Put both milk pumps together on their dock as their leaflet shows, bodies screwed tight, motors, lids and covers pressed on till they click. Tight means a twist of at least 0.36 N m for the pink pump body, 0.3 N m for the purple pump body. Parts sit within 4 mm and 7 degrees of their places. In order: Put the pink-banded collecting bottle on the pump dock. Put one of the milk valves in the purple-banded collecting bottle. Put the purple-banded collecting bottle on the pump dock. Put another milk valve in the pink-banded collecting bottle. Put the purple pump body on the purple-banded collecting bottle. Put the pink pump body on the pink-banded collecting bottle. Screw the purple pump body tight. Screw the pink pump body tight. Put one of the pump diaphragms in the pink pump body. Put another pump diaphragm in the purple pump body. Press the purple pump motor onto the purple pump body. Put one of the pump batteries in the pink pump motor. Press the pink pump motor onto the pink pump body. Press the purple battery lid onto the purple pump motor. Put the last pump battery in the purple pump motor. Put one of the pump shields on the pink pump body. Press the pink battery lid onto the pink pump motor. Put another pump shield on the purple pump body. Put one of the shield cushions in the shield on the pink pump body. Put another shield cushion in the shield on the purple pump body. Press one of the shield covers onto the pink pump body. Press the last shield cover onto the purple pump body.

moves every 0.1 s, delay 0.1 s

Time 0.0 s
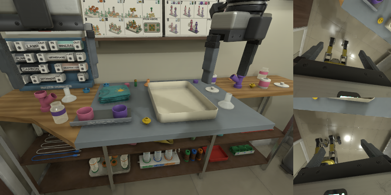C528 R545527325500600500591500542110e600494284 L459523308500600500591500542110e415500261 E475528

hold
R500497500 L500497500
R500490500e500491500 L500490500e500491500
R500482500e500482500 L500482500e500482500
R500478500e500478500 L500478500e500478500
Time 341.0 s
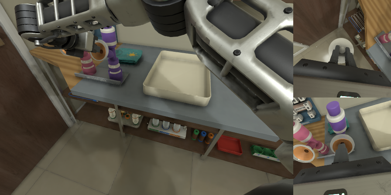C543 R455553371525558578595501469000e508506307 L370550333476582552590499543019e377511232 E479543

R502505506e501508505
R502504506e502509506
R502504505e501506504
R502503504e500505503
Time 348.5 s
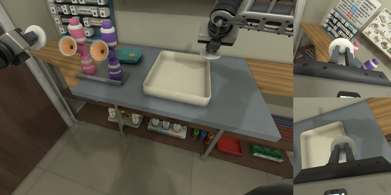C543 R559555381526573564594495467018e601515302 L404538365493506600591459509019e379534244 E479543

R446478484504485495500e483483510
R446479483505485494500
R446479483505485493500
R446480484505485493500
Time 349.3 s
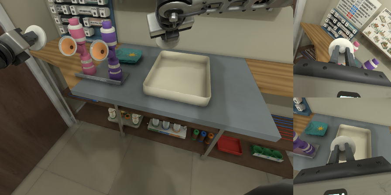C543 R510538367507556582596474509018e577499312 L404538365493506600591459509019e380534244 E479543

R442490487509484490500
R441494489509485489500
R441497490510485489500
R441502492511485489500
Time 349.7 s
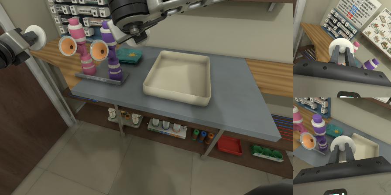C543 R484535361495544590586456526018e557494315 L404538365493506600591459509019e380534244 E479543

R441507495512486488500
R442512498512486488500
R446516500512487488500
R457515501510490490500
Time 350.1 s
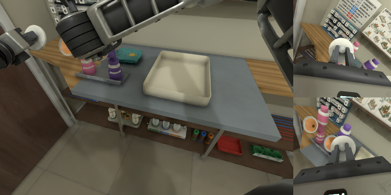C543 R459540360483529594570436532018e535496315 L404538365493506600591459509019e380534244 E479543

R469512502508493493500
R485507502504496496500
R496503501501498499500
hold
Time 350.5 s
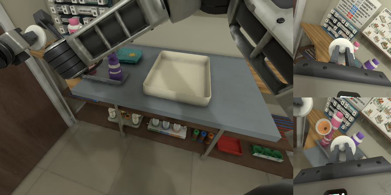C543 R450543361478524595563429532018e527499314 L404538365493506600591459509019e380534244 E479543

hold
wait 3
R501500500
hold
hold
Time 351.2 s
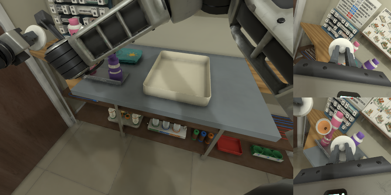C543 R450543361478524595563429532018e527499314 L404538365493506600591459509019e379534244 E479543

hold
R502504505
R503508510501500500500
R504511513
R505512514
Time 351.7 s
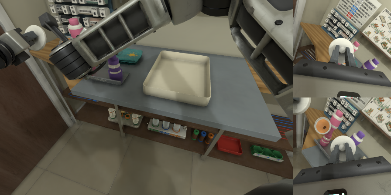C543 R451545363478523595563429532018e528501315 L404538365493506600591459509019e379534244 E479543

R504511512
R503508510
R503506508
R503505506
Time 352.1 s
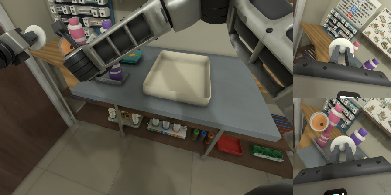C543 R453550369478523595563429532018e529504317 L404538365493506600591459509019e380534244 E479543

R502504505
R501503505
R501503503500500500500
hold
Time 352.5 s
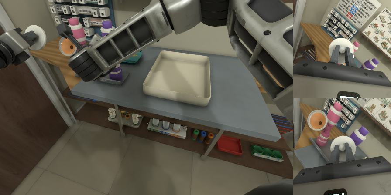C543 R453551370478522595563429532018e529504317 L404538365493506600591459509019e380534244 E479543

hold
R500501500 L507504504e503499506
R500499498498500499526 L516507507499499500500e506501511
L523509510e509503516
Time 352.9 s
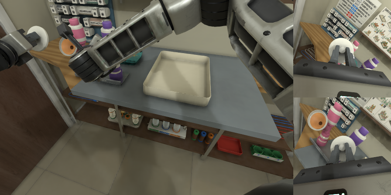C543 R453551370478523595563429532020e529504317 L407540367493506600591459509019e381534247 E479543

R500498498 L527510510
R498496494 L524508509
R497491489 L518506507
R501488484 L510503504
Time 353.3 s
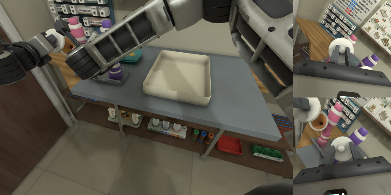C543 R453548367477524594562429533044e529502316 L417543371492507599591459510019e385536254 E479543

R508486484
R519485493
R527486502
R527489507
